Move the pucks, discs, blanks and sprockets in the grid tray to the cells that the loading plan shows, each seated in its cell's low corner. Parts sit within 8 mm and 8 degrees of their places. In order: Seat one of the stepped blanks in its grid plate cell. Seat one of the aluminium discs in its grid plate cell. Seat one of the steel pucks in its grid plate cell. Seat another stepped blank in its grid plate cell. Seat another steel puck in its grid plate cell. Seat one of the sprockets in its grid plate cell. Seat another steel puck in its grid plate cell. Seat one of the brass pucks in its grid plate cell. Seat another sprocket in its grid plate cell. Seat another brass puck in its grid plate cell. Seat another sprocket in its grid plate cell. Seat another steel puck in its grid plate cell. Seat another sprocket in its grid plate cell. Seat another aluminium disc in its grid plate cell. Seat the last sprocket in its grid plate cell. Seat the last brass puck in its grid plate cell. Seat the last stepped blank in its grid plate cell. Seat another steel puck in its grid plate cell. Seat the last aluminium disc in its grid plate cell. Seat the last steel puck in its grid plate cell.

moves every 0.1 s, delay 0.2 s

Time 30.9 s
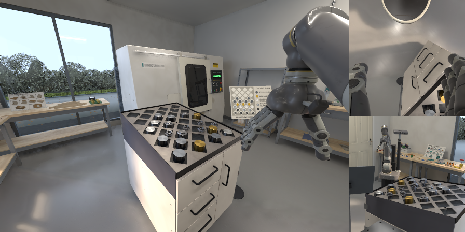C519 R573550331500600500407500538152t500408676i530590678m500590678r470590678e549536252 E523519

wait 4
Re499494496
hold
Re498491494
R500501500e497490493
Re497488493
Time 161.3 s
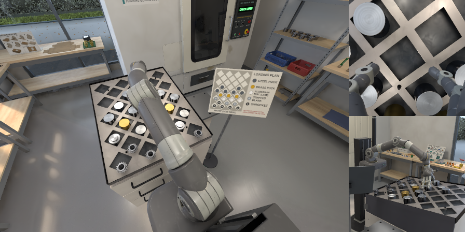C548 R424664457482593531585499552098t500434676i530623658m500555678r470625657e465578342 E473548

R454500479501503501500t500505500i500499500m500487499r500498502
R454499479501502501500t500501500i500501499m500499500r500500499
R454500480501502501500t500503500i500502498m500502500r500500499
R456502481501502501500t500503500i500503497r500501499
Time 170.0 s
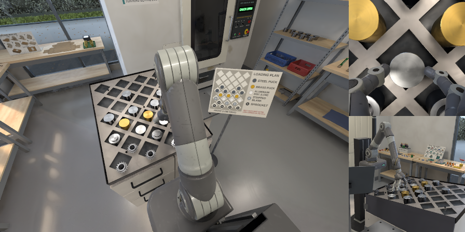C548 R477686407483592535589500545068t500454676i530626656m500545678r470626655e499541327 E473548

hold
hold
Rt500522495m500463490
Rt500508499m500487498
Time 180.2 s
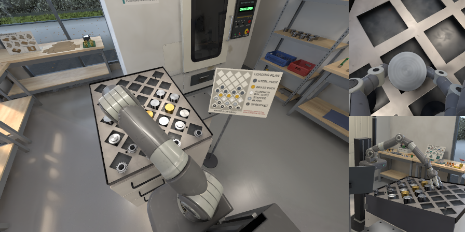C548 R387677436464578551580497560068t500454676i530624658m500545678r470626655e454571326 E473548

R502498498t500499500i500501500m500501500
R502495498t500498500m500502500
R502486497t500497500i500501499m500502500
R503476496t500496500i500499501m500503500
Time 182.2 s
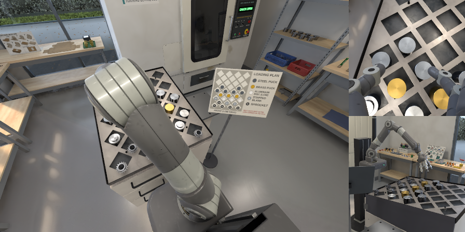C548 R405639409464578551580498560087t500444676i530622659m500554678r470625656e473538298 E473548

R499501501
hold
hold
hold
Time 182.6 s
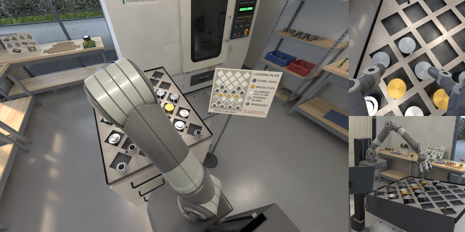C548 R405640410464578551580498560087t500444676i530622659m500554678r470625656e473538299 E473548

hold
hold
hold
hold
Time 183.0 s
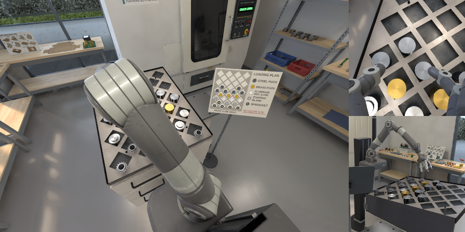C548 R405640410464578551580498560087t500444676i530622659m500554678r470625656e473538299 E473548

hold
hold
hold
hold
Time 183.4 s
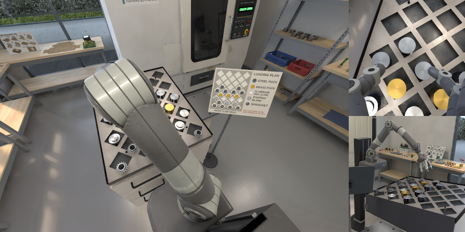C548 R405640410464578551580498560087t500444676i530622659m500554678r470625656e473538299 E473548

done
